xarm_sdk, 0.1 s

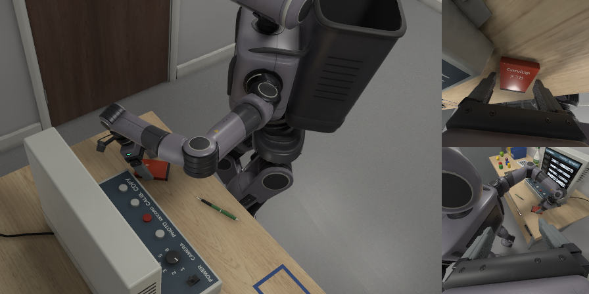R 317 -41 405, -34 75 -57, 87 48 10, 94. L 346 373 26, -47 -1 -88, 4 -100 -1, 78. Camera 154 1294 1153, -1 -68 -74, -99 -11 11
right.set_servo_cartesian([316.9, -41.3, 405.0, 169.8, -54.7, 127.0])
right.set_gripper_position(850)
left.set_servo_cartesian([345.6, 373.1, 25.8, -179.6, 28.3, 2.2])
left.set_gripper_position(708)

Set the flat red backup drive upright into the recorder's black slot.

left.set_servo_cartesian([344.3, 374.0, 19.0, -179.6, 28.2, 2.2])
